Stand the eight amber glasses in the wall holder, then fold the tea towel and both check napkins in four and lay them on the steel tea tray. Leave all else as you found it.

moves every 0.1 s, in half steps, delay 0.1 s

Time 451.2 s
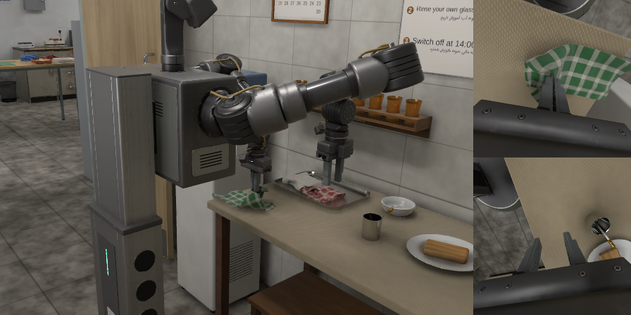C518 R574624572500600500577500563040e594532519 L520658641500600500432500574002e492556684

hold
hold
L500500500500502500500
hold
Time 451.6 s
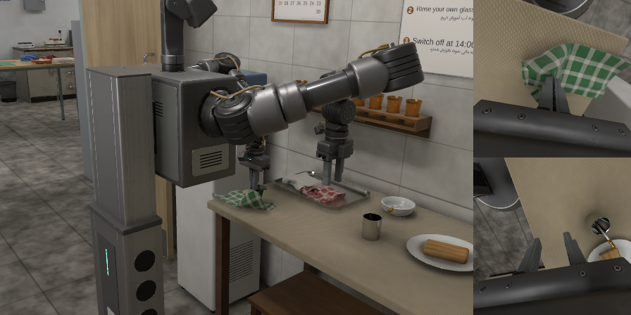C518 R574624572500600500577500563040e594532519 L519657642500600500433500574002e491556685

hold
L505504493
L512508487500498500500
L517512482
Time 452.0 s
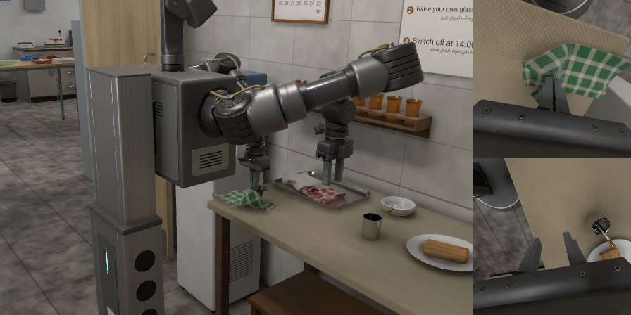C518 R574624572500600500577500563040e594532519 L520658640500600500433500574002e492557684

L517514482
L517516482
L516516484500498498500
L516518484
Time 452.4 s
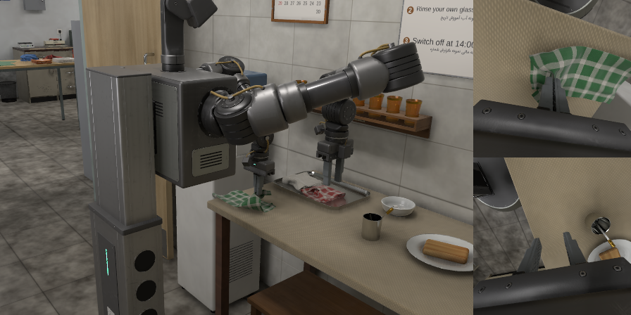C518 R574624572500600500577500563040e594532519 L524661637500600500432500574002e495559681

L514518484e517508478
L512518485e515512480
L511518489e512512487
L507520491
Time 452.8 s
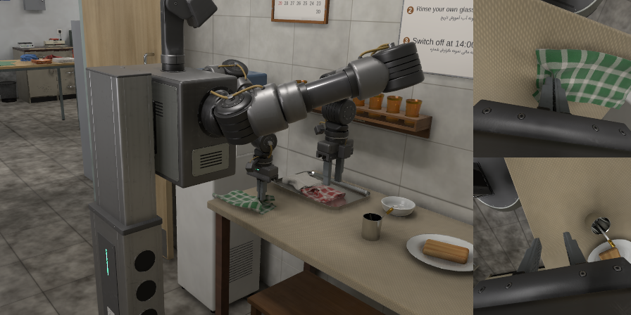C518 R574624572500600500577500563040e594532519 L527665634500600500432500573002e498562676

L505516495
L503510496
L502502498
hold
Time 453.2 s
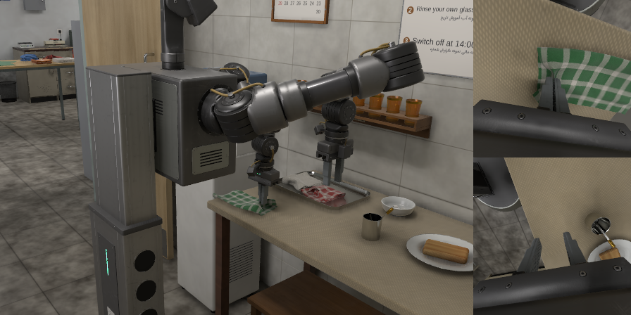C518 R574624572500600500577500563040e594532519 L528667633500600500432500573002e499564675

hold
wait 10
L500500500500500502540
L500500500500500502540
L498500500500500500540
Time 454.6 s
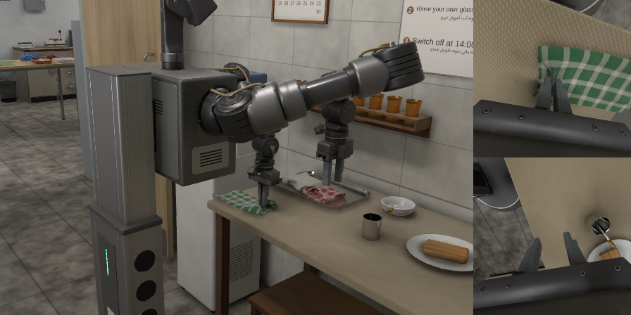C518 R574624572500600500577500563040e594532519 L528667633500600500432500573014e499564675

L498500500500500500534
hold
hold
hold
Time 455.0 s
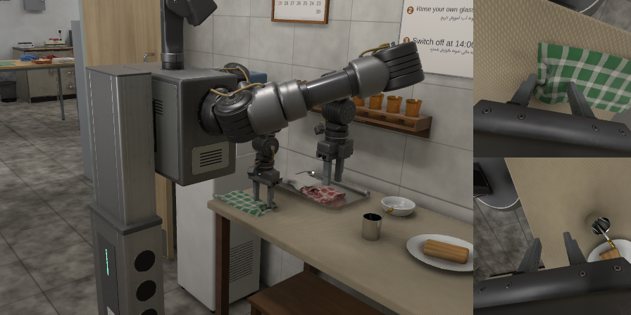C518 R574624572500600500577500563040e594532519 L527667633500600500432500573055e499564675

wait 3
L500490500
L500478500500498498500
L497462504
L491456509498500498503
L476458525491502493500
